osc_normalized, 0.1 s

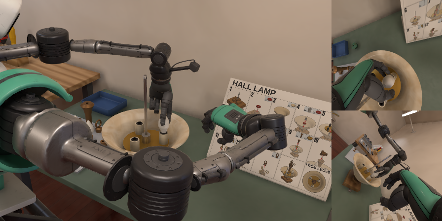R 490 -340 992, 34 47 -81, 0 86 50, 28, tips 15 25 124, 24 68 125, 6 69 125, -10 40 66, -21 39 60. L 530 -112 920, -43 -30 -85, -68 -51 52, 44, tips 15 -17 125, 24 -76 125, 6 -76 125, -10 -41 66, -22 -40 59. Base. Camera -200 -813 1504, 64 61 -47, 69 -72 1

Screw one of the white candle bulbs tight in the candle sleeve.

[0.000, 0.000, 0.000, 0.000, 0.000, 0.000, 0.41, 0.000, 0.000, 0.000, 0.000, 0.000, 0.000, 0.000, 0.000, 0.000, 0.000, 0.000, 0.000, 0.000, 0.000, 0.000, 0.000, 0.004, 0.001, 0.000, 0.048, 0.246, 0.07, 0.000, 0.000, 0.000, 0.000, 0.000, 0.000, 0.000, 0.000, 0.000, 0.000, 0.000, 0.000, 0.000, 0.000, 0.000, 0.000, 0.000, 0.000]
